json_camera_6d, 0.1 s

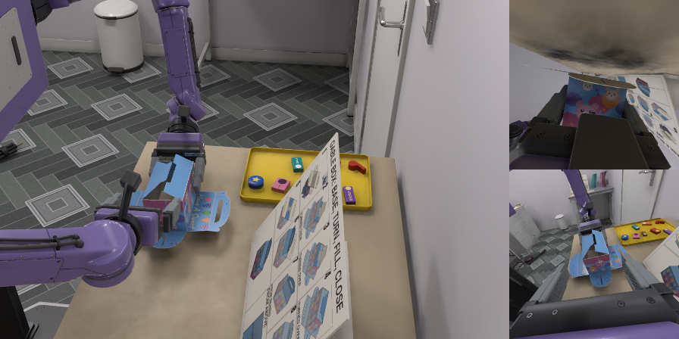R -188 61 1030, 11 -27 96, 99 7 -10, 94. L -168 33 1248, -6 83 -55, 100 2 -9, 83. Base. Camera 837, 0 -81 -59
{"right": {"position": [-0.188, 0.061, 1.030], "rotation": [0.041, -0.960, -0.278, 0.993, 0.070, -0.098], "gripper": 0.094}, "left": {"position": [-0.168, 0.033, 1.248], "rotation": [0.062, 0.557, 0.828, 0.996, 0.016, -0.086], "gripper": 0.083}, "base": [0.000, 0.000, 0.000]}

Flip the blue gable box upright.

{"right": {"position": [-0.188, 0.061, 1.030], "rotation": [0.040, -0.960, -0.277, 0.993, 0.070, -0.098], "gripper": 0.094}, "left": {"position": [-0.163, 0.001, 1.223], "rotation": [0.250, 0.546, 0.799, 0.968, -0.147, -0.202], "gripper": 0.082}, "base": [0.000, 0.000, 0.000]}
